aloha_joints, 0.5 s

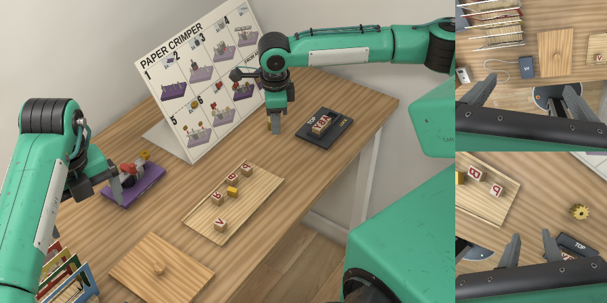R joints 89 28 -90 84 88 -90 0, 660 -122 118, 0 -1 -100, 83 -55 0, 35. L joints 113 67 -93 106 -77 105 -140, 519 399 296, 0 0 -100, 0 -100 0, 110. Torso joints 581. Camera -141 503 1013, 62 -37 -70, -57 -82 -6
[1.967, 1.177, -1.621, 1.848, -1.335, 1.830, -2.444, 1.00, 1.545, 0.485, -1.565, 1.467, 1.544, -1.565, -0.005, 0.32, 0.581]

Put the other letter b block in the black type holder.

[1.968, 1.177, -1.620, 1.848, -1.334, 1.831, -2.443, 1.00, 1.543, 0.329, -1.581, 1.393, 1.543, -1.550, 0.437, 0.32, 0.581]
